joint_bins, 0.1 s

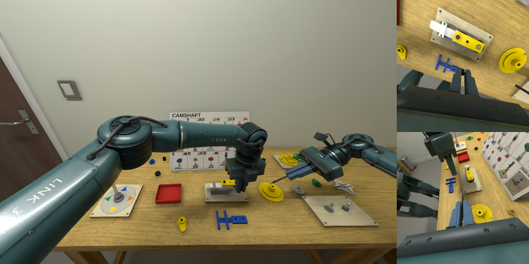R joints 59 70 -56 79 -46 86 -84, 460 -330 964, -1 82 -58, 100 0 -1, 4. L joints 100 -15 -103 63 -74 81 85, 437 -150 929, 0 0 -100, 18 -98 0, 9. Torso joints 355. Base. Camera 121 -1 1312, 89 -1 -46, -1 -100 0

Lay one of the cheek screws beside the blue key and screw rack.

128 128 128 128 128 128 128 1 128 128 129 131 127 128 116 16 128 128 128 128
